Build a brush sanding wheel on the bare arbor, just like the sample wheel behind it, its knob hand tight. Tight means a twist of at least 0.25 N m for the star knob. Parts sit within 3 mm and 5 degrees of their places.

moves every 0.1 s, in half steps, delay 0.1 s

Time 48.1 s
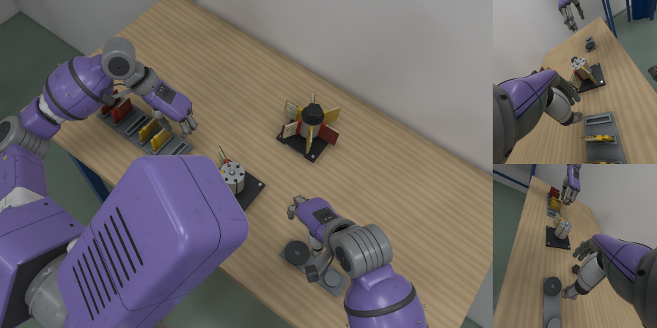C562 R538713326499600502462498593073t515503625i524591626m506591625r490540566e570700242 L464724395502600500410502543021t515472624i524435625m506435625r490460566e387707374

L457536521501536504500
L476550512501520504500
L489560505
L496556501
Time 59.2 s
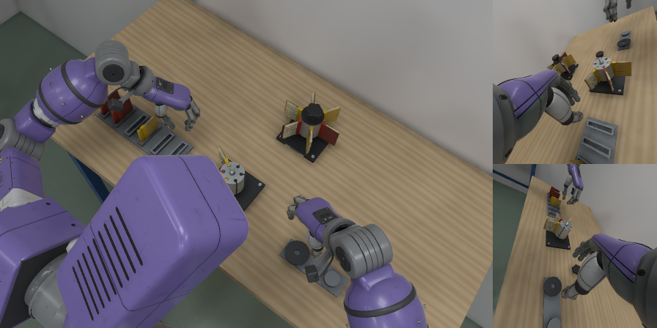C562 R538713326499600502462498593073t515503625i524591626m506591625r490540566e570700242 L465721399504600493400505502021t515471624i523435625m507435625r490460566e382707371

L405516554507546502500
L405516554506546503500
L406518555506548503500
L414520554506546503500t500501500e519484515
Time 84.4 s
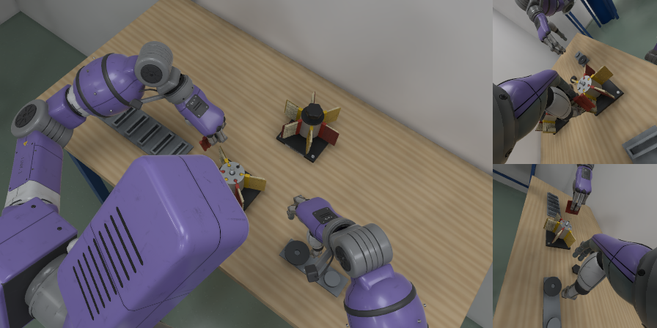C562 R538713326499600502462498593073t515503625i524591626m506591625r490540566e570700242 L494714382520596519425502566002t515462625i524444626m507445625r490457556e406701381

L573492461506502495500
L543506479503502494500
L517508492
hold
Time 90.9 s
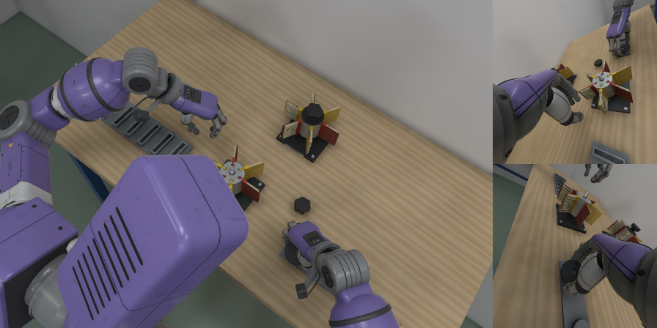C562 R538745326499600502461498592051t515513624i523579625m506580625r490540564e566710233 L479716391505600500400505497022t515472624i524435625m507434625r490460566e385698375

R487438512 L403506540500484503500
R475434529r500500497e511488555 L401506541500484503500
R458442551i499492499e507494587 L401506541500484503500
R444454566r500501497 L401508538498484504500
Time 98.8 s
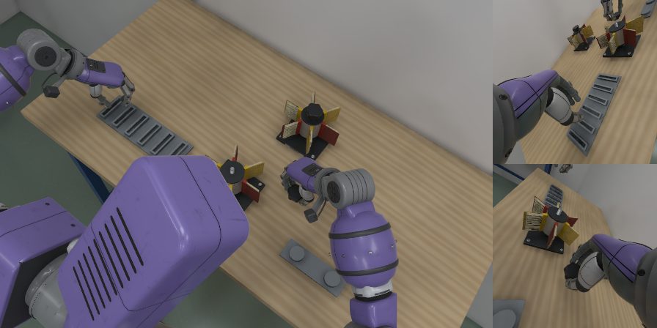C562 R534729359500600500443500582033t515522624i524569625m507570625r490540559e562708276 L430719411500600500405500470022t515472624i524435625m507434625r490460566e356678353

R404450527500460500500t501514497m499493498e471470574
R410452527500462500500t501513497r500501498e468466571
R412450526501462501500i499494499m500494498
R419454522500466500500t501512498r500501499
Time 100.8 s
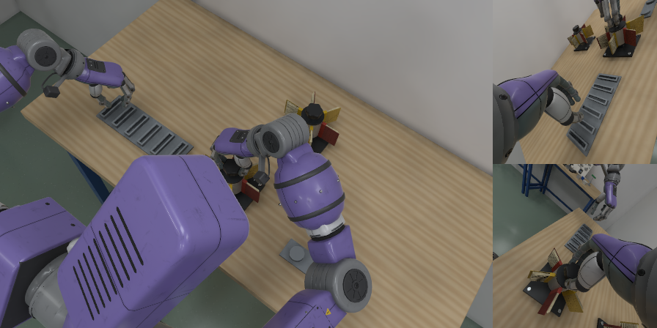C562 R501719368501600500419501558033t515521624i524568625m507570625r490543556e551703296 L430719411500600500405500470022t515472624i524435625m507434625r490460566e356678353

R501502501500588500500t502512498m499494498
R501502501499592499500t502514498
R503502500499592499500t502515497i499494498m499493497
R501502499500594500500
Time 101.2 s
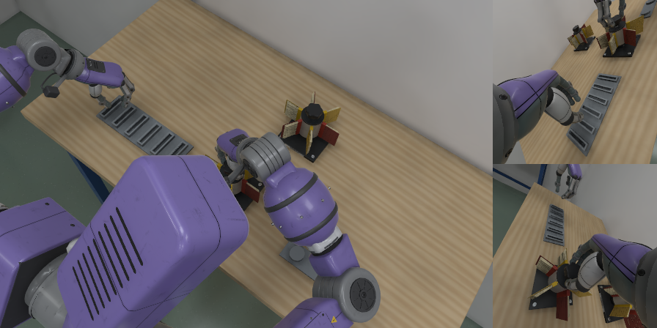C562 R500719368501600499468501595033t515522624i524569625m506570625r490543556e553702295 L430719411500600500405500470022t515472624i524435625m507434625r490460566e356678353

R503502500500594500500e478482532
R501500499499592499500t501515497i499492499m500491498e472462540
R501500499499592499500t501517496i499491498e473432542
R501502499499582499500i499490498m500490497e476418536
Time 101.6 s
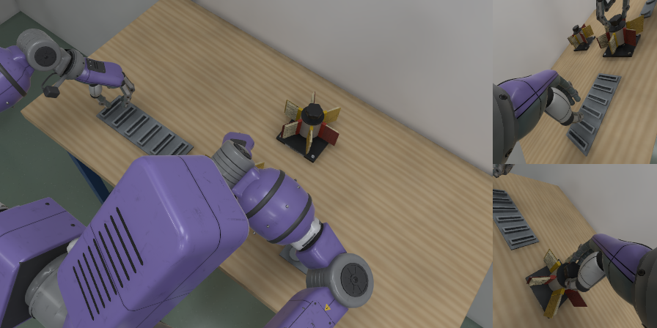C562 R500719368501600498533501594032t516523624i524570625m506570625r490543556e548694302 L430719411500600500405500470022t515472624i524435625m507434625r490460566e356678353

R501502499500570500500t501516496e472424532
R501502499500542500500t501515497i498491498m500491497
hold
hold
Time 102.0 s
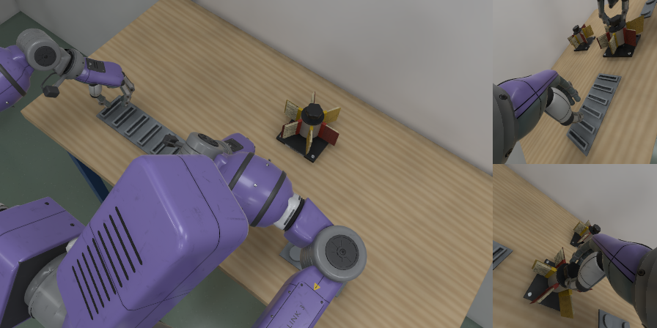C562 R501720368501600499568500573032t516522624i524569625m506570625r490543556e544685306 L430719411500600500405500470022t515472624i524435625m507434625r490460566e356678353

Rt500514497i499492498m500492498
Rt500511498i499494499m500494499e501492499
R503504503499492501500t500504500i500498500m500498500e507480493
R504506510500484503500t500499500i500501500m500501500e513478488 Le501508501
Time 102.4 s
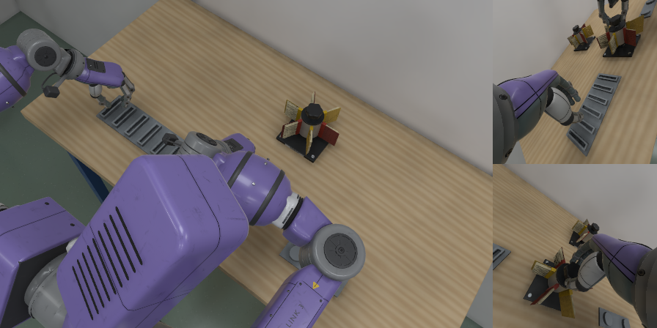C562 R501719368501600499568500573033t516522625i524569625m507570625r490543556e544683306 L430719411500600500405500470022t515472624i524435625m507434625r490460566e356678353

R505506523501478501500i500502500e510486490
R505506534500478500500t500500499i500503500m500503500
R502502542501480501500t500502500i500503500m500503500
R500504547501480501500t501505500i500506500m500506500r500499502
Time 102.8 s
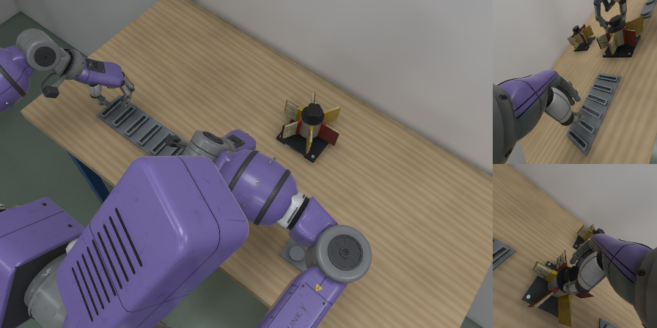C562 R501720372501600498557501582048t515508625i524571625m507572625r490543556e545681305 L430719411500600501405500470022t515472624i524435625m507434625r490460566e356678353

R510502548501480501500t500504500i500511500m500511500r500499505
R520502544501480501500t497506500i500511500m500510500r500499505
R535500528501478501500t494506499i500507500r500499505
R542498507501478501500t492505499r500499505
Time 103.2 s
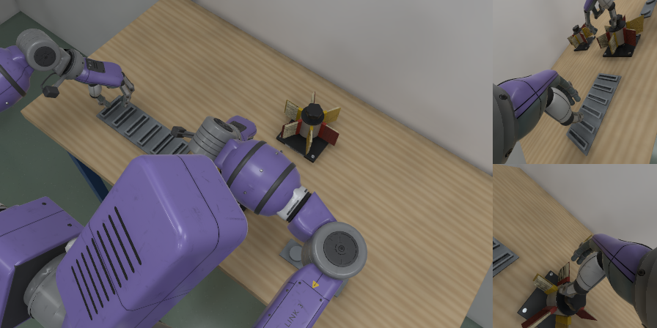C562 R503721381501600499546501589059t521508625i524583625m507583625r490542561e545682305 L430719411500600500405500470022t515472624i524435625m507434625r490460566e356678353

R536500483500478500500t490502499r500499504
R519502462500476500500t489496500r500499503
R497504456500476503500t492492500
R476502460500478503500t497489500
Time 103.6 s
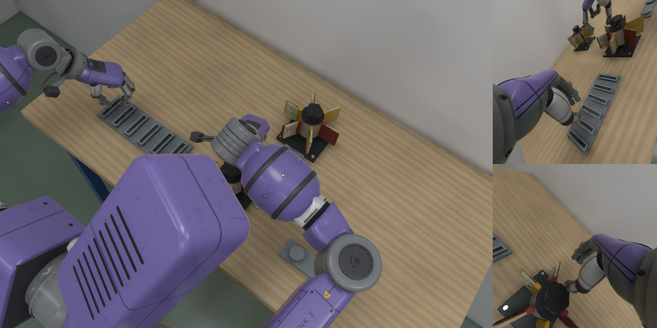C562 R509720378501600499533501594051t511518624i524584625m507584625r490541566e552683298 L430719411500600500405500470022t515472624i524435625m507434625r490460566e356678353

R463500475501478501500t501491500
R456500489500478500500t504492501
R453500503499480501500t507495501
R454500516499480501500t510499501
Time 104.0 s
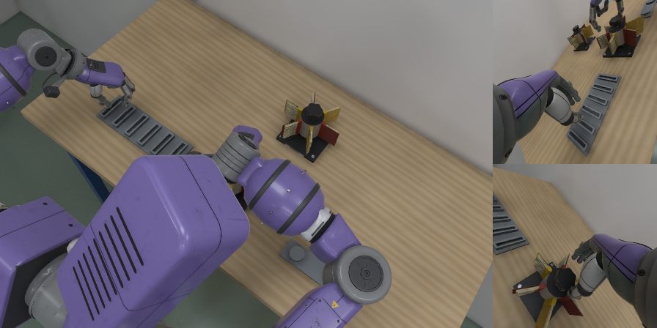C562 R503721373501600499519501598064t505505623i524584625m507584625r490540566e552684299 L430719411500600500405500470022t515472624i524435625m507434625r490460566e356678353

R462502530500480503500t511503501
R476502542501480501500t510508501
R499502545501480501500t505510501
R519500540501480501500t501512500
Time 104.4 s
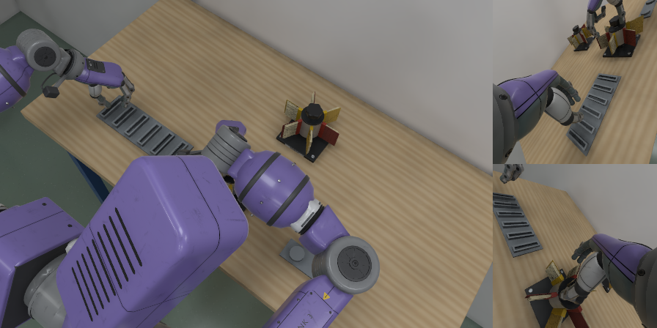C562 R496721379501600498505502600068t520501624i524584625m507584625r490540566e548685303 L430719411500600500405500470022t515472624i524435625m507434625r490460566e355678353

R535500522501480501500t497511500
R542500501501480501500t494507500
R536502477501478501500t492500500
R522504460500478500500t490493500
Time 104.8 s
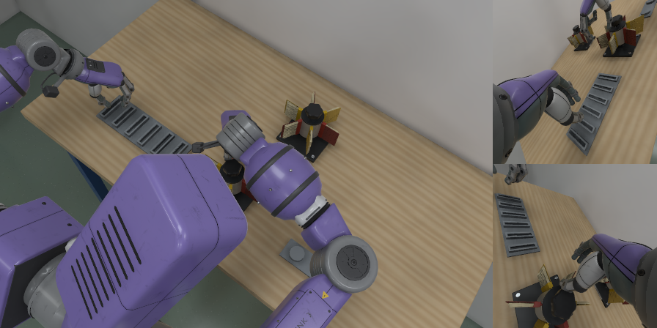C562 R502721382500600499492501600047t524522624i524584625m507584625r490540566e551686299 L430719411500600500405500470022t515472624i524435625m507434625r490460566e355678353

R500504453500478500500t489485501
R479504454501478501500t495478502
R463500466501478501500t501480501
R455498482500478503500t507486500
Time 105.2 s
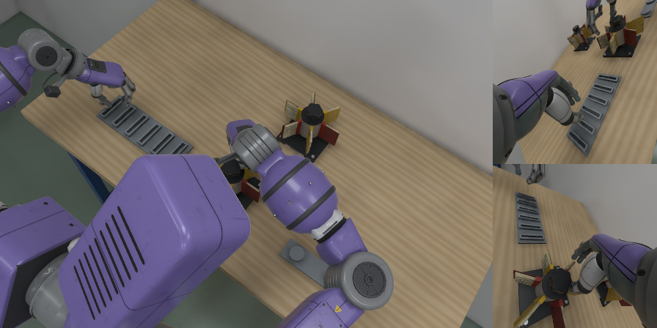C562 R502721374501600499478501597058t505511624i524584625m507584625r490540566e555688295 L431719411500600500405500470022t515472624i524435625m507434625r490460566e356678353

R452498499500480503500t510493500
R456498511501480501500t510500501
R465498527500480500500t509504501
R476500539500480500500t505508501
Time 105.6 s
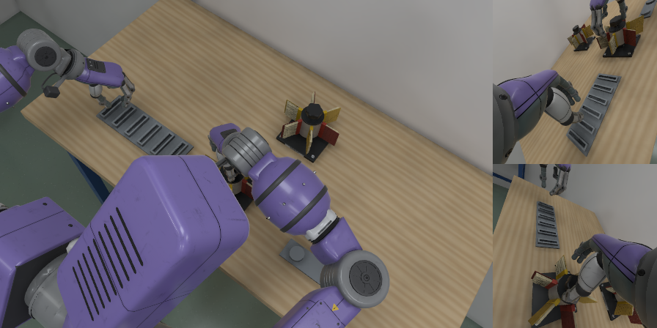C562 R494721374501600499464501593071t516498624i524584625m507584625r490540566e551689299 L430719411500600500405500470022t515472624i524435625m507434625r490460566e356678353

R497500544501480501500t501510500
R520502539501480501500t496512500
R539502521501482501500t494510500e506502495
R547504500501482501500t488504500
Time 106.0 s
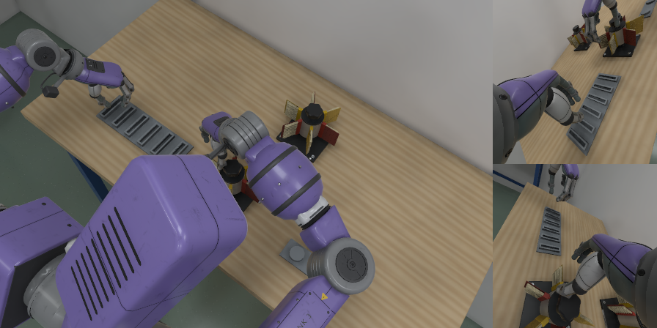C562 R493721381501600498452502588057t527512624i524584625m507584625r490540566e548689302 L430719411500600500405500470022t515472624i524435625m507434625r490460566e355679353

R543506476501488501500t486496501
R531506460t487488501
R508508454t493481501
R488502459t501481501
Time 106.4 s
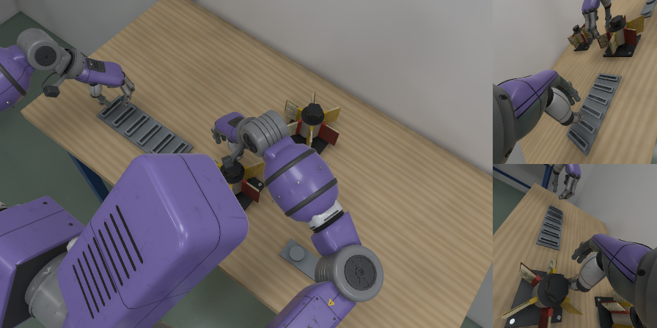C562 R500721377501600499447502585049t507519623i524584625m507584625r490540566e554690296 L430719411500600500405500470022t515472624i524435625m507434625r490460566e356679354

R473500471t506486500
R465498483t509493501
R460500499t510499501
R460498513t510504501
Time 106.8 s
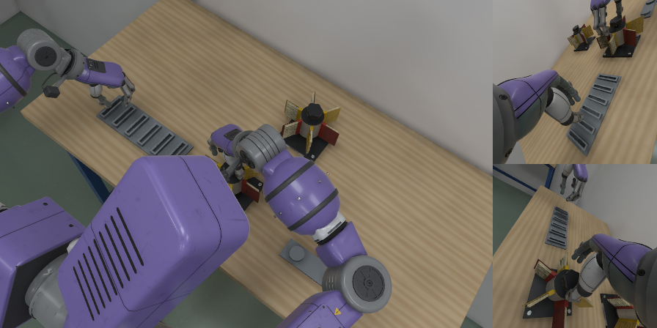C562 R496721371501600499446501584070t509499623i524584625m507584625r490540566e554690296 L430719411500600500405500470022t515472624i524435625m507434625r490460566e356679353

R468498530t508508501
R478500540t504511500
R491500531t499512500
Rt496511500
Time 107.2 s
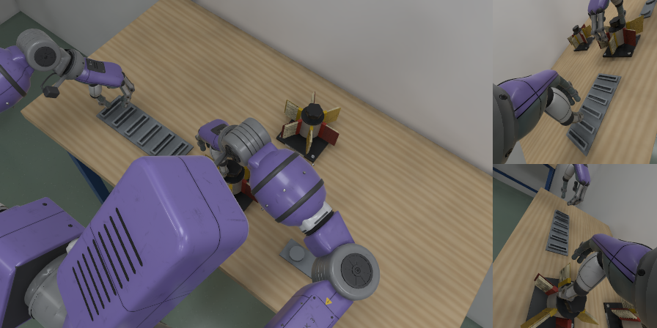C562 R490722377500600498447502585065t522504624i524584625m507584625r490540566e549690302 L430719411500600500405500470022t515472624i524435625m507434625r490460566e356679353

Rt495506500
Rt494503500
R503500503t494501500
R515500516t494499500e500494500
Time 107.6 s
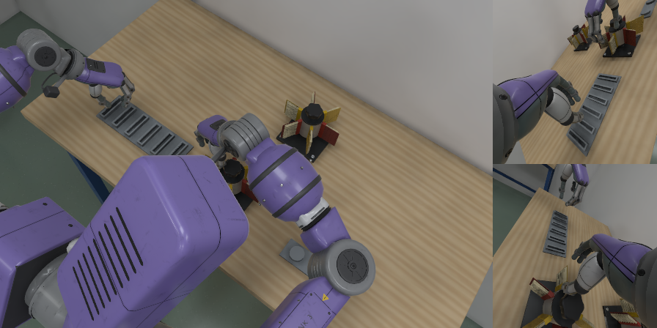C562 R490721378500600499447501585056t518513624i524584625m507584625r490540566e549690302 L430719411500600500405500470022t515472624i524435625m507434625r490460566e356679353

R530500526t494498500
R545502518t493496500
R550504500t493493500
R543504479t495490500
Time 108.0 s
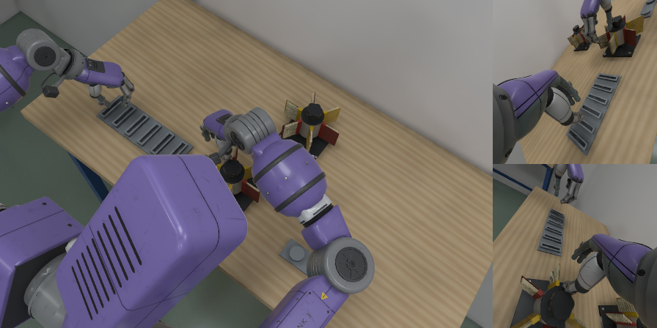C562 R495721381500600499447501585050t514518624i524584625m507584625r490540566e550690301 L430719411500600500405500470022t515472624i524435625m507434625r490460566e356679353

R528502465t498487500
R508502459t502488500
R493500463t504490500
R478500471t507494500
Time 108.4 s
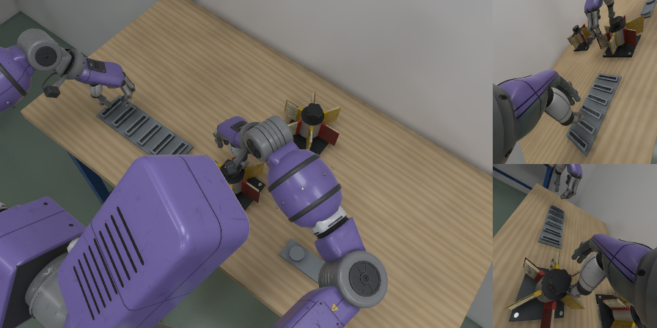C562 R500722375500600499446501584062t508507624i524584625m507584625r490540566e554691295 L430719411500600500405500470022t515472624i524435625m507434625r490460566e356679353

R471500481t508498501
R465500495t507503501
R460502505t507505501
R463502522t506509501e478490526
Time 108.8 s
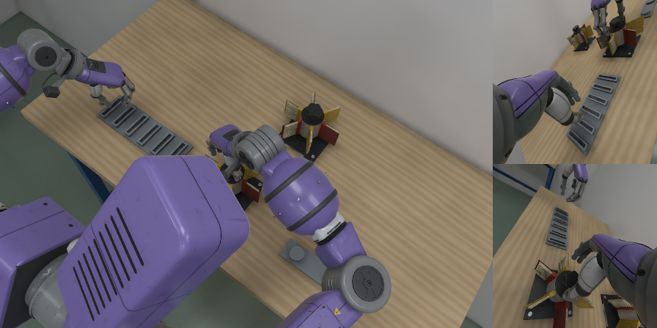C562 R495722372500600499446501584070t514498624i524584625m507584625r490540566e553691297 L430719411500600500405500470022t515472624i524435625m507434625r490460566e356679353

R472502535t503512501
R495500544t500513500
R517500544t496512500
R536500532t494507500
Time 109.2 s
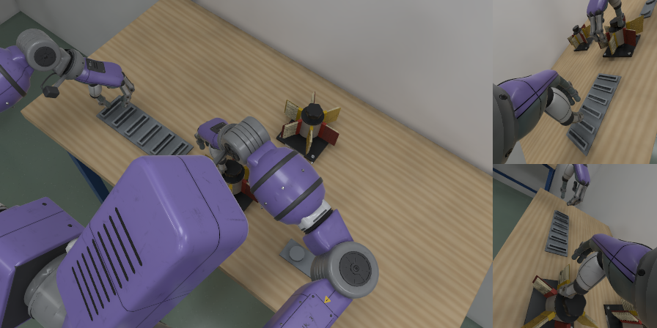C562 R490722378500600499446501584058t524510624i524584625m507584625r490540566e548689302 L430719411500600500405500470022t515472624i524435625m507434625r490460566e355678353

R548500518t492502500
R546502508t491497500
R541504500t492492500
R540502476t496492500
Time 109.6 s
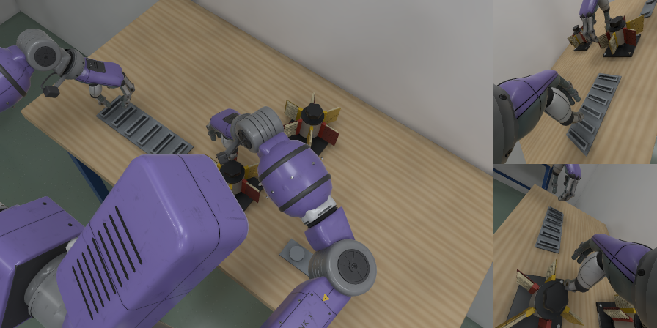C562 R499722382500600499446501584053t515516624i524584625m507584625r490540566e550690300 L430719411500600500405500470022t515472624i524435625m507434625r490460566e356679353

R538498450t501495500
R513496435
R483496436e526494467
R478498460e515496481
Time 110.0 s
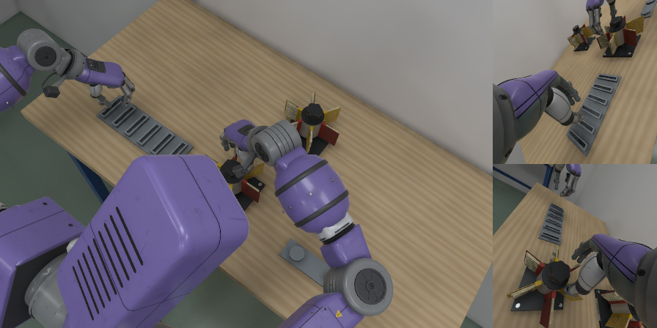C562 R503721371500600500446500584059t514510624i524584625m507584625r490540566e557691292 L430719411500600500405500470022t515472624i524435625m507434625r490460566e356679353

R491500484e506500492
hold
hold
R497496500500508500500
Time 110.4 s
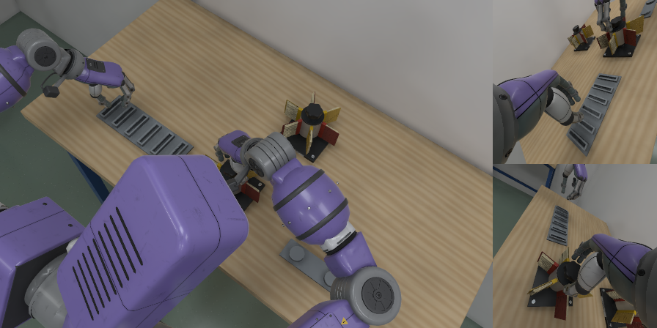C562 R501721368500600499446501584059t514510624i524584625m507584625r490540566e558691291 L430719411500600500405500470022t515472624i524435625m507434625r490460566e356679353

R494494497500514500500
R496496496500512500500t501506500i500495500m500494500
Rt501512500i500489500m500489500
Rt500512500i500488500m500488500
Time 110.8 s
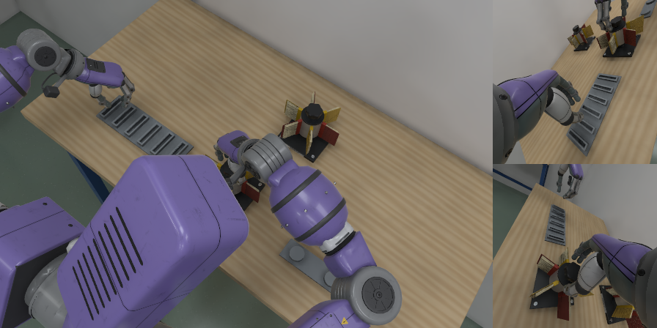C562 R501721367500600499453501588053t515513624i524581626m507580625r490540566e558690290 L430719411500600500405500470022t515472624i524435625m507434625r490460566e356679353

Rt500511500i500488500m500488500
Rt500508500i500494500m500495500
Rt500499500i500499500m499498499
Rt501512497i499494498m499493497r500500499
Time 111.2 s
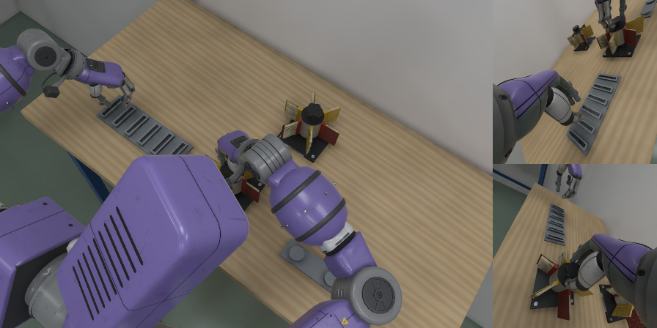C562 R501721367500600499453501588034t515522625i524571626m506572626r490540566e558690291 L430719411500600500405500470022t515472624i524435625m507434625r490460566e356679353

Rt502525492i498487496m499487495r500500497
Rt503532488i498483495m500483493
Rt502528490i498485496m500485494r500500497
Rt501521494i498489497m500488496r500500497
Rt501522493i498488497m499487496
R500498500500514500500t501521494i499489497m499488496r500500497
